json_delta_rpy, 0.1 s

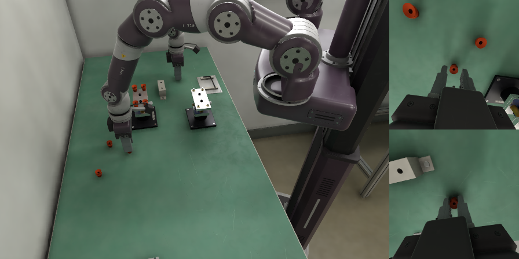R 529 -231 841, 0 0 -100, 48 -88 0, 17. L 515 251 860, 0 0 -100, 47 -88 0, 30. Base. Camera 74 808 1554, 25 -69 -68, -94 -34 -1

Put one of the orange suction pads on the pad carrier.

{"right": {"position": {"x": 0.0, "y": -0.1, "z": 9.0}, "grip": 0.10}}
